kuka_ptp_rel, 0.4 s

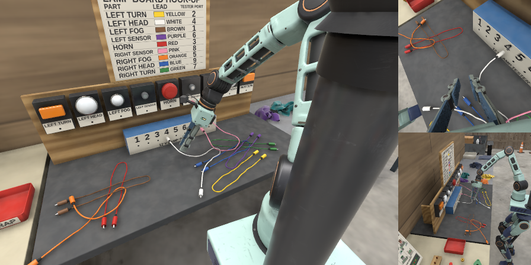R joints 45 33 53 116 2 34 -77, 487 111 105, 11 46 -88, 97 -24 0, 28. Torso joints 359. Base. Camera -158 268 558, 81 -28 -52, -33 -94 -1

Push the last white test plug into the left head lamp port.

PTP_REL {A1 2.49, A2 6.08, A3 4.57, A4 -4.29, A5 -7.33, A6 13.80, A7 -16.38}
